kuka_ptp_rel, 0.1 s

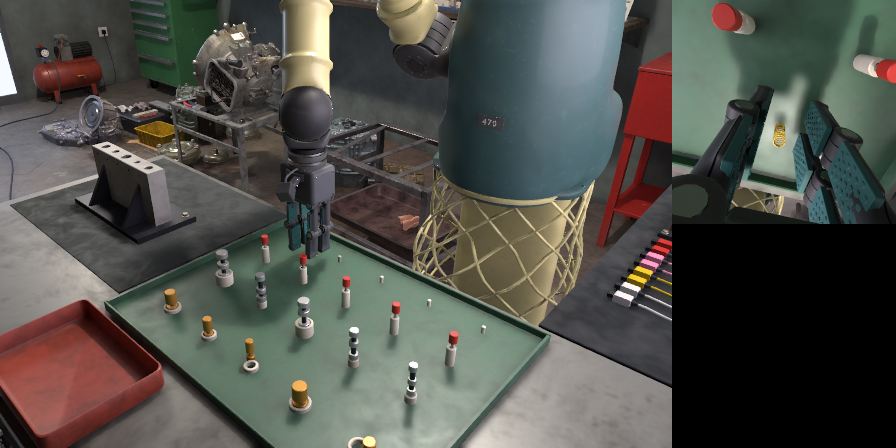R joints 142 9 14 117 -31 -31 43, 650 -154 37, 0 0 -100, -16 -99 0, 30. Torso joints 583. Camera 1323 344 522, -74 -48 -48, -55 84 0

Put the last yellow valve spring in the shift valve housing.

PTP_REL {A1 -0.19, A2 -0.07, A3 -0.03, A4 -0.09, A5 -0.01, A6 0.11, A7 0.00}
